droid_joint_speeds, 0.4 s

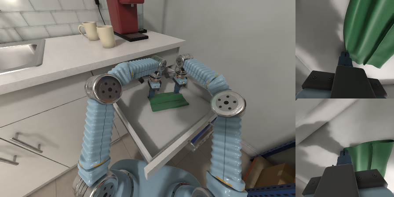R joints -2 50 35 53 -44 93 97, 630 -99 636, 1 0 -100, -91 -41 -1, 2. L joints -19 39 9 72 -29 87 -33, 554 74 638, -5 13 -99, -91 -41 0, 2. Torso joints 184. Camera 54 14 1092, 71 12 -69, 17 -99 0

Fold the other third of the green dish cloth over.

[-0.04, -0.02, 0.00, -0.07, 0.01, 0.07, -0.02, 0.96, -0.02, -0.02, 0.00, -0.06, 0.01, 0.08, -0.01, 1.00, 0.001]
